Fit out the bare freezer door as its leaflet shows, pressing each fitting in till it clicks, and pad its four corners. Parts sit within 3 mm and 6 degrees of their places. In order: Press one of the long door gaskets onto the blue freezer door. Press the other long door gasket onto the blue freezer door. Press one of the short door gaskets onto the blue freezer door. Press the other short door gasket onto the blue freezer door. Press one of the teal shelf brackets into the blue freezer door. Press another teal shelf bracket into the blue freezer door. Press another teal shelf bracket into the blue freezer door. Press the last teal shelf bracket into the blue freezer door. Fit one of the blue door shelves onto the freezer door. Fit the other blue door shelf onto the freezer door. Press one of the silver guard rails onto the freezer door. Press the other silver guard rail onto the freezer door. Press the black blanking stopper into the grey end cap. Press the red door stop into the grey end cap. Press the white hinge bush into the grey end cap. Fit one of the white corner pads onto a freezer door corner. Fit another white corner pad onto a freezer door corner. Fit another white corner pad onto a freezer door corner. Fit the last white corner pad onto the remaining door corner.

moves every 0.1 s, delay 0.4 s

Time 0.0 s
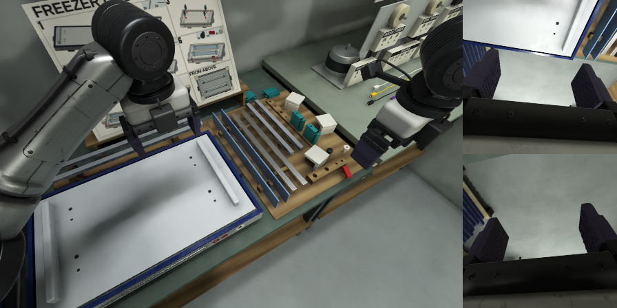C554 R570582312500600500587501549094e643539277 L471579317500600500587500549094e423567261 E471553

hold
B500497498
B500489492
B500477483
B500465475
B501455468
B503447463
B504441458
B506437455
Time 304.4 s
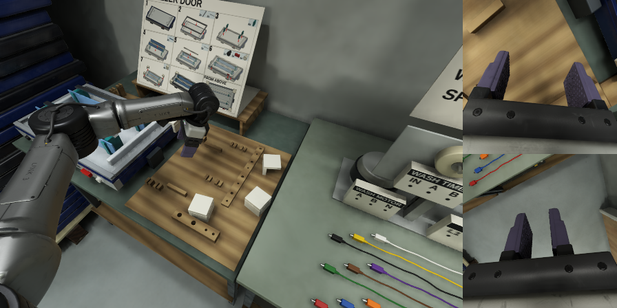C549 R584563201527592528572500431025e602556122 L463631372461591487468500595072e411582339 E544548

L510503473504483493500
L511503473505483494500
L511503473505483495500
L510504473505483495500
L509503473506482495500
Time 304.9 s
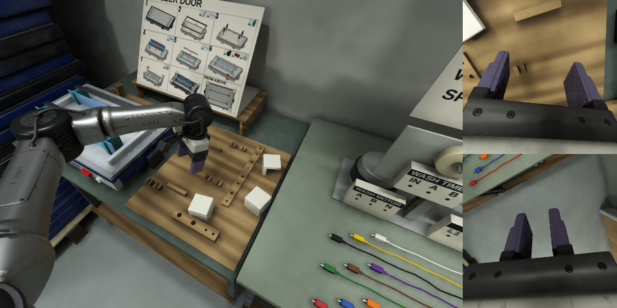C549 R584563201527592528572500431025e602556122 L469633357478596484440499580072e403583336 E544548

L509503473507482495500
L509503475506483496500
L508503478506484497500
L506503484506486497500
L504504488505489498500
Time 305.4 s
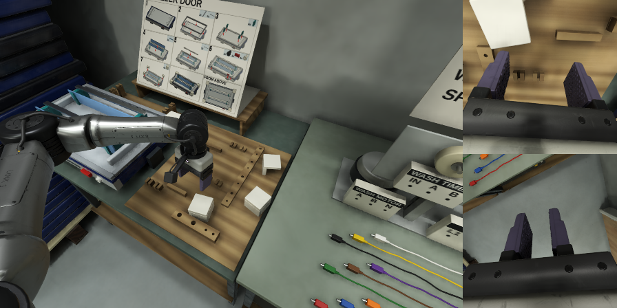C549 R584563201527592528572500431025e602556122 L474635342492599489417499556072e398583333 E544548

L503510490502494499500
L504514491
L503510494
L501504498
hold
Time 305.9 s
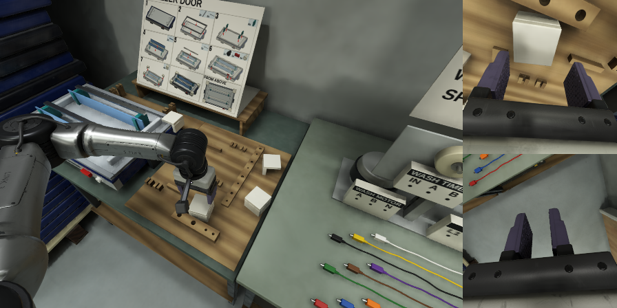C549 R584563201527592528572500431025e602556122 L478637332500600500405500532072e396584333 E544548

hold
L499505500500499500500
L499510499
L500512499
L501510500
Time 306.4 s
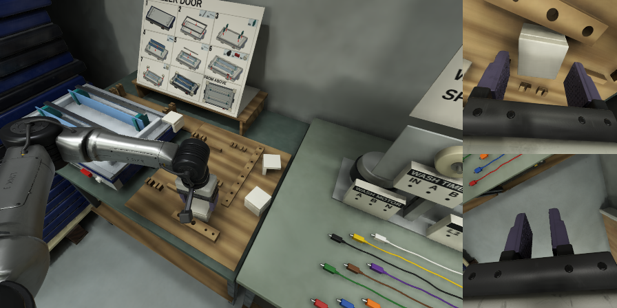C549 R584563201527592528572500431025e602556122 L479641330500600500405500530072e397586333 E544548

L500506500
L500502500
hold
L500500500500500500460
L500499500500500500460
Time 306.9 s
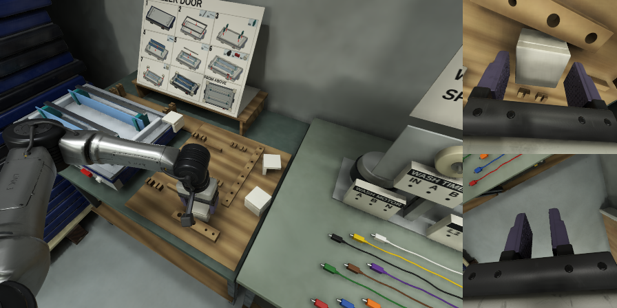C549 R584563201527592528572500431025e602556122 L479645329500600500404500529072e398587333 E544548

L500499500500500500460
hold
L500500501500500500460
L500500500500500500490
L500499500500500500490
L500494500500500500490
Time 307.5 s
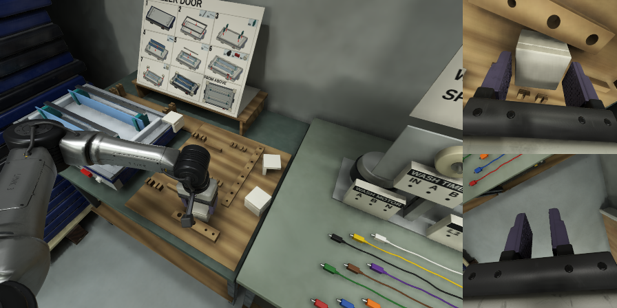C549 R584563201527592528572500431025e602556122 L479646329500600500404500529062e398587333 E544548

L500487500
L500482500
L500480500
L500477500
L500474500
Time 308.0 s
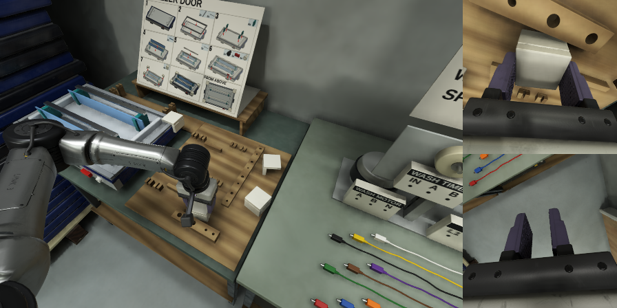C549 R584563201527592528572500431025e602556122 L479645329500600500404500529057e398587333 E544548

L500467500
L500462500
L500461500
L501466500
L501480500
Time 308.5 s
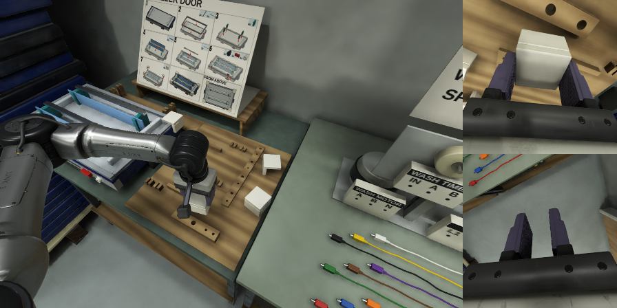C549 R584563201527592528572500431025e602556122 L479633329500600500404500529057e397584333 E544548

hold
L500500500
hold
B500501501
B499507505
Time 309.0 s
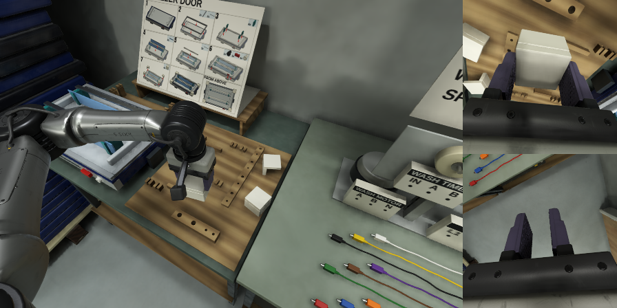C549 R584563201527592528572500431025e602556122 L479616329500600500404500529057e398579334 E544548

B495519513
B491532522
B490544530
B489553535
B488559539
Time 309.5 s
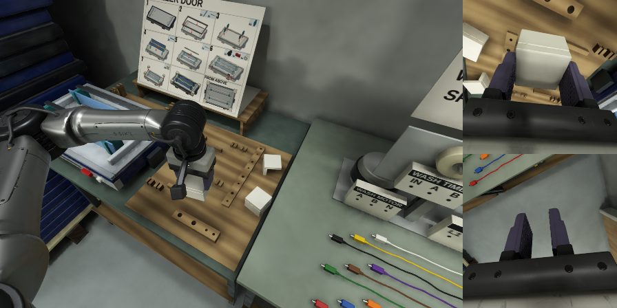C549 R584563201527592528572500431025e602556122 L480616329500600500404500529057e397579334 E544548

B489561541
B492561540
B495556537
B496547532
B498536525
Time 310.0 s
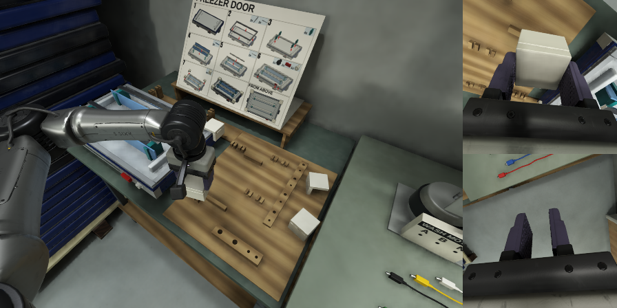C549 R584563201527592528572500431025e602556122 L479615330500600500404500529057e397579334 E544548

B500524516
B500510507
hold
hold
hold
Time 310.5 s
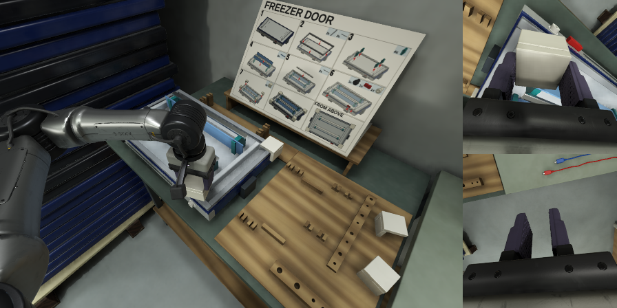C549 R584563201527592528572500431025e602556124 L479615330500600500404500529057e396579334 E544548

hold
hold
hold
hold
L504502495500504500500
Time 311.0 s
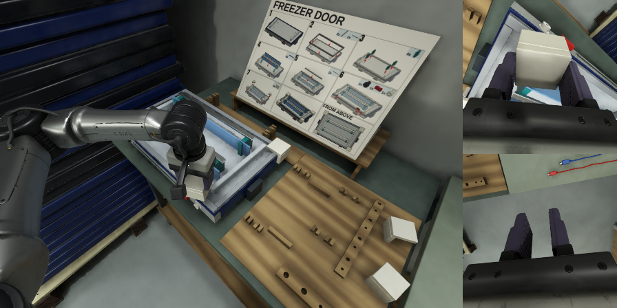C549 R584563201527592528572500431025e602556122 L479616329500600500404500529057e398579334 E544548

L507504491500509500500
L509506490500511500500
L509507490500511500500
L509506489500511500500
L510506488500512500500
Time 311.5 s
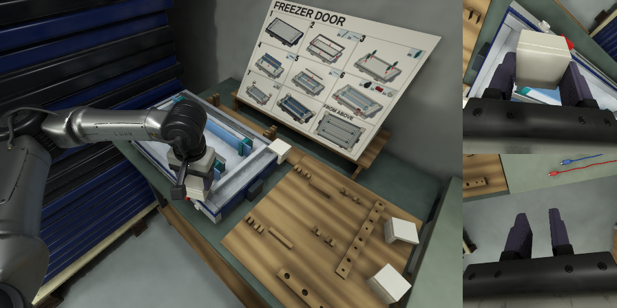C549 R584563201527592528572500431025e602556122 L480616329500600500405500531057e398579334 E544548

L510506489500513500500
L509506490500513500500
L509506490500512500500
L509508490500510500500
L507512494500508500500
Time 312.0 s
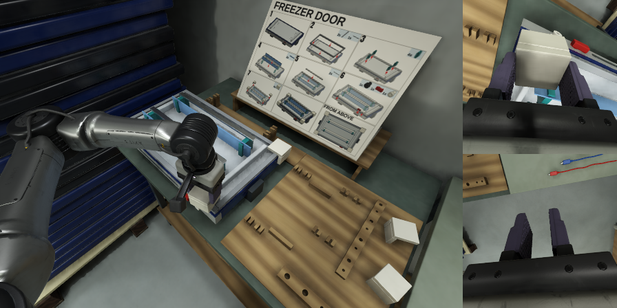C549 R584563201527592528572500431025e602556122 L485619323500600500414500551057e404582336 E544548

L505515498500506500500
L502518503
L500518506
L499511504
hold
